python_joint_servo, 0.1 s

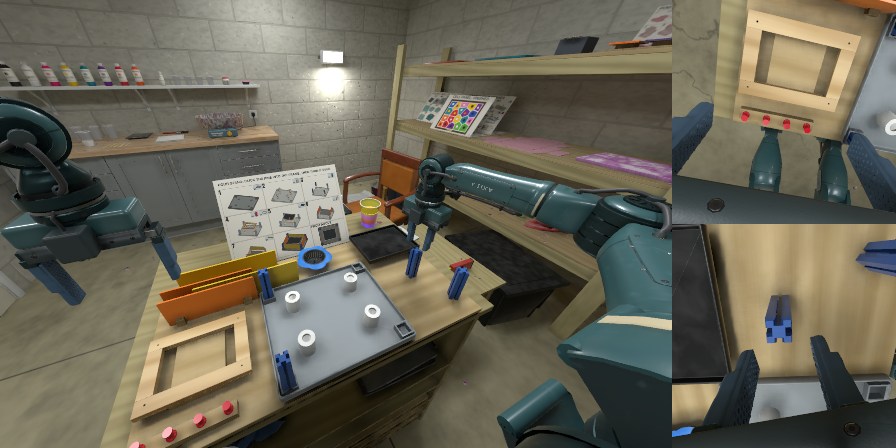R joints 88 67 -87 83 -91 91 95, 482 -442 154, 0 0 -100, -98 -20 0, 44. L joints 110 40 -93 100 -73 97 -119, 447 160 282, 0 0 -100, 0 -100 0, 110. Torso joints 406. Base. Head -23 33. Camera 111 -35 535, 77 -33 -54, -39 -92 0
right.servo_j([1.535, 1.170, -1.520, 1.454, -1.586, 1.589, 1.653])
right.gripper.move(0.044)
left.servo_j([1.929, 0.690, -1.628, 1.744, -1.269, 1.691, -2.077])
left.gripper.move(0.110)
torso.move(0.406)
base.move(0.000, 0.000, 0.000)
head.move(-0.400, 0.573)

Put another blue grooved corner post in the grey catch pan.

right.servo_j([1.510, 1.166, -1.526, 1.438, -1.592, 1.558, 1.713])
